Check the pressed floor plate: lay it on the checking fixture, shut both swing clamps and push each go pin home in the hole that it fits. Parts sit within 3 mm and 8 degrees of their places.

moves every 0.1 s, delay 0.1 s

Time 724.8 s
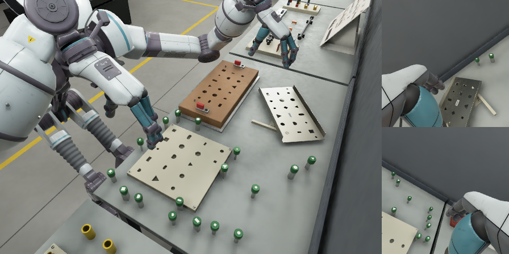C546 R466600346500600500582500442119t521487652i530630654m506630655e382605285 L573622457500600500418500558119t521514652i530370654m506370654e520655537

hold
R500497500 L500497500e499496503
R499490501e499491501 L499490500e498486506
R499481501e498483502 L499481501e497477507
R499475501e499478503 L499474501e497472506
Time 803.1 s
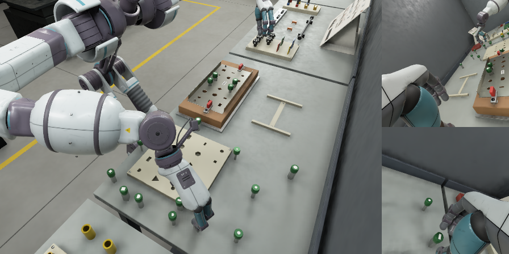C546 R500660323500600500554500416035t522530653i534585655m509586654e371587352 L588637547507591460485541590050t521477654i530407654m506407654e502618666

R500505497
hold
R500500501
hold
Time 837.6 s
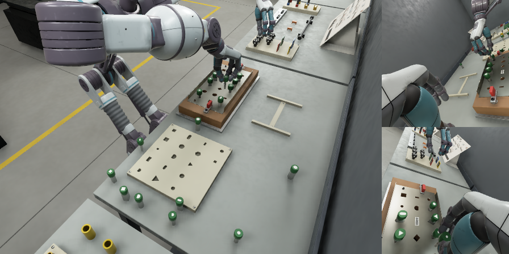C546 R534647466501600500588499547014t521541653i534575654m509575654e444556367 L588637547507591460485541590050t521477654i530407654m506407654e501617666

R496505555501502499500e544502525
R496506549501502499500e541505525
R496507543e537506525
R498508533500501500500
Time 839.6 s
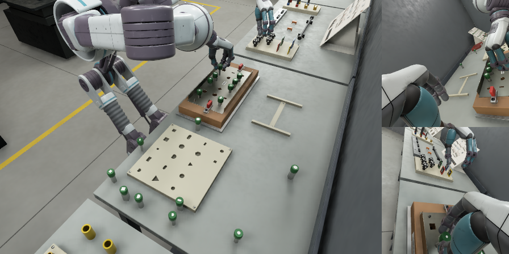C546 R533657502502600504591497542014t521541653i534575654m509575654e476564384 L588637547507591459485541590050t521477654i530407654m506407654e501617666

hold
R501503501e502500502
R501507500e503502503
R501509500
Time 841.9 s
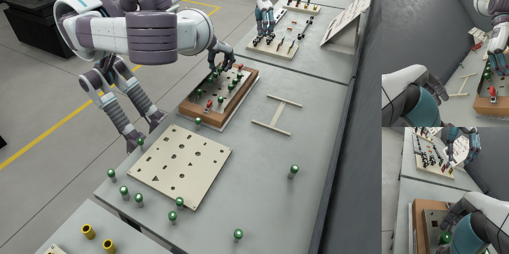C546 R533660502502600504591497542035t521530653i534586654m509586654e477567384 L588637547507591459485541590050t521477654i530407654m506407654e501617666

R498469478
R499479460
R501494443e451495468
R502500435499500501500
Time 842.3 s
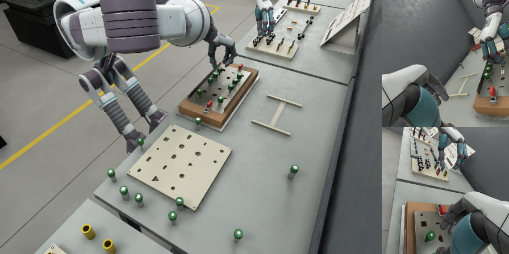C546 R532649492502600504591497542035t521530653i534586654m509586654e465558378 L588637547507591459485541590050t521477654i530407654m506407654e501617666

R501498434
R499496435e444500473
R497497435e445500477
R497500436e450504481
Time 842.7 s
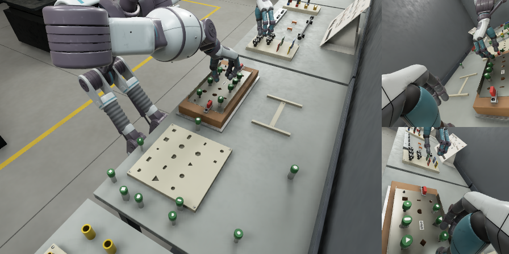C546 R533649464502600503591497542035t521530653i534586654m509586654e441558364 L589637547507591459485541590050t521477654i530407654m506407654e501618666

R498503436e453508483
R499503436499500501500e456525481
R500502435e458534481
R499501434e462526487
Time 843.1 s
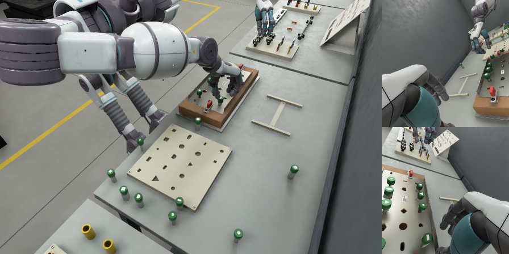C546 R531649436502600503591497542035t521530653i534586654m509586654e419564356 L588637547507591459485541590050t521477654i530407654m506407654e501618666

R499499435e466517492
R499499436e471516494
R499500436e474515495
R499501437498500501500e479513496
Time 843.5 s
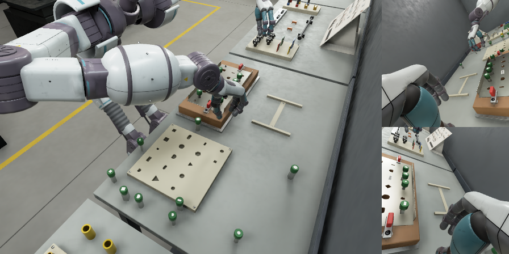C546 R531649407501600503591498542035t521530653i534586654m509586654e404574351 L588637547507591459485541590050t521477654i530407654m506407654e501618666

R499502437e485514497
R501501436e490511498
R501502436e494512498
R501502436e497511498
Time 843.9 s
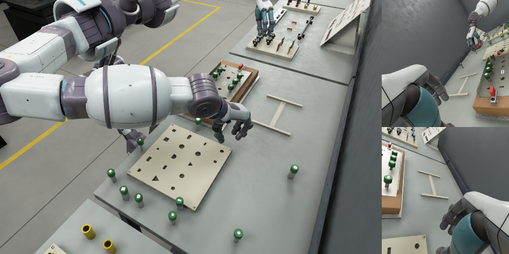C546 R530650379500600502591499542035t521530653i534586654m509586654e397580350 L588637547507591459485541590050t521477654i530407654m506407654e501617666

R499505438e499508499
R499505439
R499505439
R500504439e512506499
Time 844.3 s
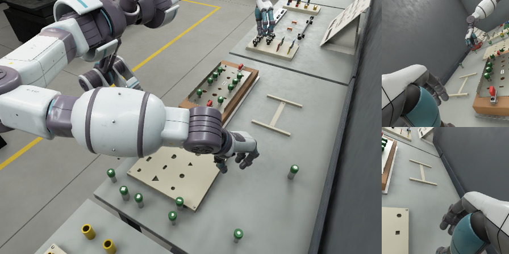C546 R530652352500600502591499542035t521530653i534586654m509586654e396585349 L588637547507591460485541590050t521477654i530407654m506407654e501618666

R500508441498500501500
R500509442
R499511445
R500513454e519509501
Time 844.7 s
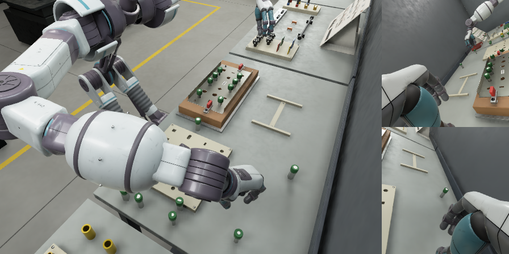C546 R530654326500600501591500542035t521530653i534586654m509586654e403589349 L588637547507591460485541590050t521477654i530407654m506407654e501617666

R501515466e519506501
R501515480
R500512492
R500506498
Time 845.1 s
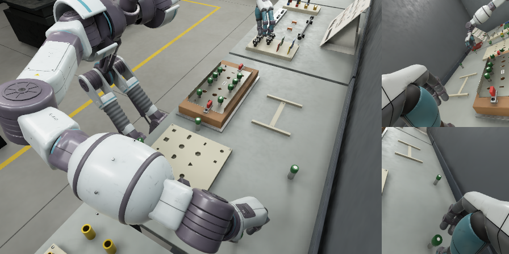C546 R529660310500600501591500542035t521530653i534586654m509586654e411593349 L588637547507591460485541590050t521477654i530407654m506407654e501617666

R500502500499501500500
hold
hold
R501503504
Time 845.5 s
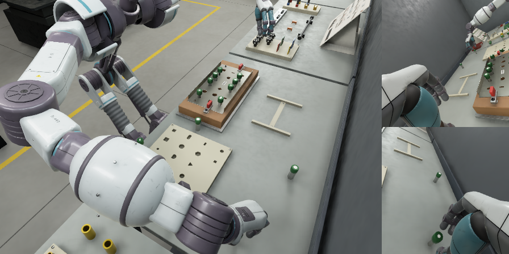C546 R529662310500600500591500542035t521530653i534586654m509586654e411594349 L588637547507591459485541590050t521477654i530407654m506407654e501617666

R503507508t500501500i500499500m500499500
R502510508t500505500i500495500m500496500
R501511505
R501511502i500495500m500496500
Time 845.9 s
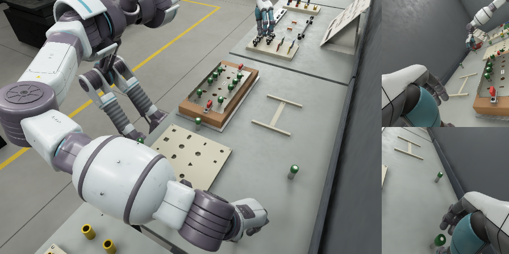C546 R530664312500600500591500542033t521531653i534585654m509585654e410595349 L588637547507591459485541590050t521477654i530407654m506407654e501617666

R501509501t500503500i500495500m500496500
R500506500t500503500i500495500m500496500
R499505500i500495500m500496500
Rt500503500i500495500m500496500
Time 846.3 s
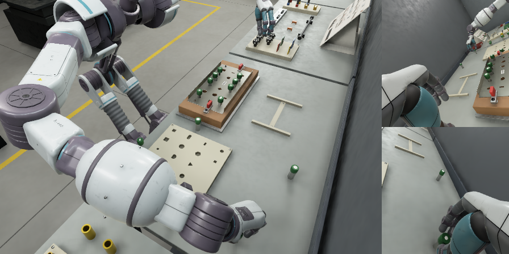C546 R530668313500600500591500541022t521536653i534578655m509579654e410597349 L588637547507591460485541590050t521477654i530407654m506407654e501617666

R499502500t500503500i500495500m500496500
Rt500499500i500495500m500496500
R500501500t500503499i499499499m500499499
Rt501510497i499497498m500497498
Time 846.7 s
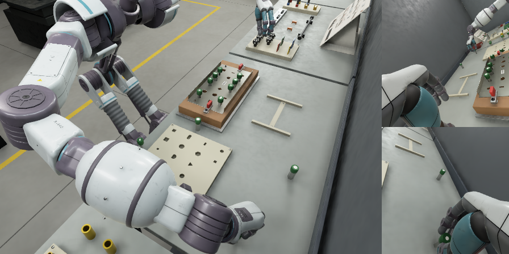C546 R530669313500600500591500541017t521537653i534573655m509576654e410597349 L588637547507591459485541590050t521477654i530407654m506407654e501617666

Rt502518495i499495497m500495497
R500499500i499493498
R500495500m500493498
R501488501m500493497e501492500
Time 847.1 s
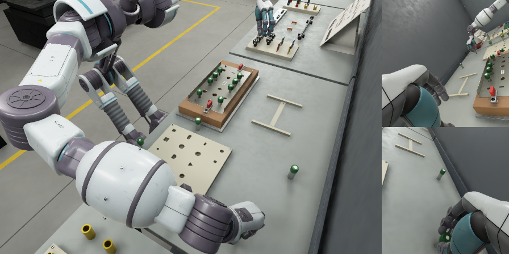C546 R530669313500600500591500541014t522540652i534573654m509576654e410597349 L588637547507591459485541590050t521477654i530407654m506407654e501617666

R501478504i498492497e499487500
R502469509m499492497e496486500
R505462521e491481501
R508461534e490479502
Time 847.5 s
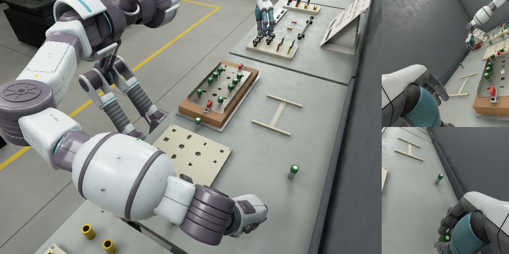C546 R531661314500600500591500541014t521540652i534573654m509576654e409593349 L588637547507591460485541590050t521477654i530407654m506407654e501617666

R509467545500501500500e489482501
R507477553e488485501
R507483558501501500500e489484502
R508487561501501499500e492485502
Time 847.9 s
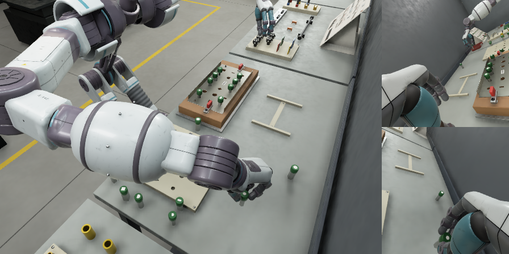C546 R534647333500600499591501540014t521540652i534573654m508575654e404584349 L588637547507591459485541590050t521477654i530407654m506407654e501617666

R510490562501501499500
R511490561501501500500
R510496563501501500500e506486503
R510499564e509483504
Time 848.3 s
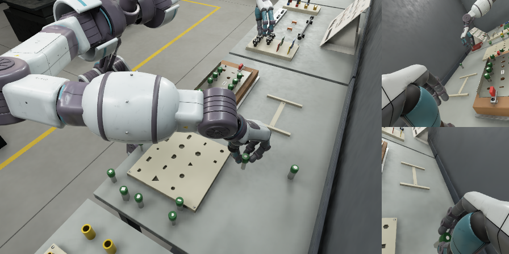C546 R538642359500600500592500539014t521540652i533573654m508575654e403579350 L588637547507591459485541590050t521477654i530407654m506407654e501617666

R510501564501501499500
R511503564501502500500
R510502563e524483507
R509500564500501499500e525479509
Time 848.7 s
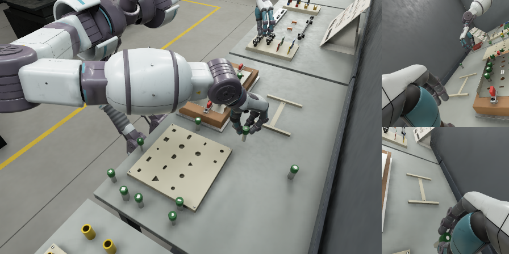C546 R543642387500600500593500536014t521540652i533572654m508575654e410572352 L588637547507591460485541590050t521477654i530407654m506407654e502618666

R509498566500501499500e528477511
R508498566t501514496i499494498e532477513
R509498565501501499500e535478516
R510499563e537479518
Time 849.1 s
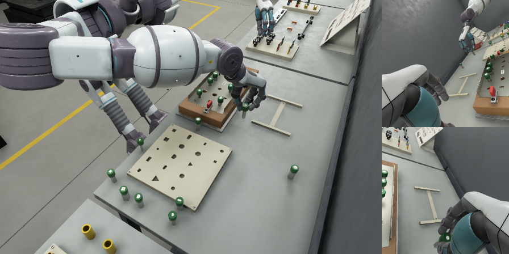C546 R547642416501600500594499535014t521540652i534572654m508575654e423562357 L588637547507591460485541590050t521477654i530407654m506407654e501617666

R510499562501501500500e540482520
R510498561500502500500e541481523
R510499562e542484525
R511498563500501499500e544487528
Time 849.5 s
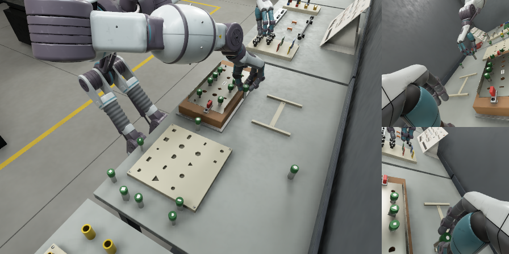C546 R551642443501600500594499533014t521540652i534572654m508575654e440553366 L588637547507591460485541590050t521477654i530407654m506407654e502617666

R510499564501501499500e544489530
R509501564501501499500e545492533
R508503564500501499500e545494535
R507505562500501499500e543497536
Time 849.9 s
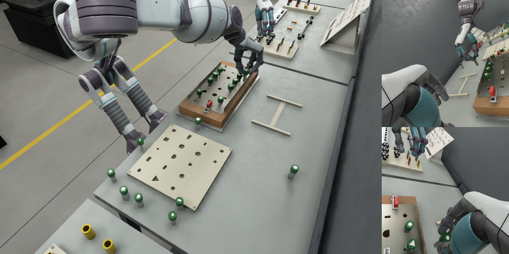C546 R556641471501600500595499531014t521540652i534572654m508575654e460548379 L588637547507591460485541590050t521477654i530407654m506407654e502617666

R506510555e539506531
R505516545501501499500e536526519
R504518529e528531510
R504518515
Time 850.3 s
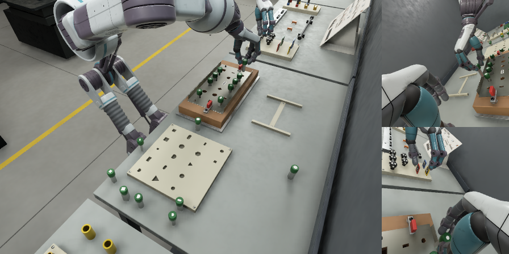C546 R559646495502600500595498530014t521540652i534572654m508575654e478551393 L588637547507591460485541590050t521477654i530407654m506407654e502618666

R502515507
R500511504500500500500
R500507502
R501505501
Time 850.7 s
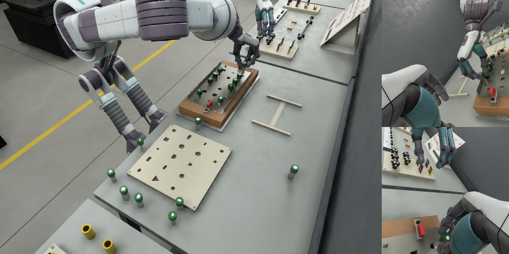C546 R560652499502600501596498529013t521540652i534572654m508575654e483558395 L588637547507591460485541590050t521477654i530407654m506407654e502617666

R501503500t500514496
hold
hold
hold
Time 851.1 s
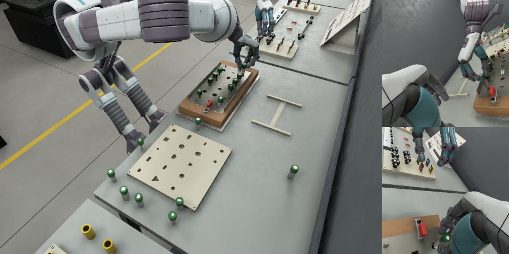C546 R560654500502600501596498529013t521540652i534572654m508576654e484559395 L588637547507591460485541590050t521477654i530407654m506407654e501617666

R501502501499500501500
R502505503497499502500
R501505503
R501504501
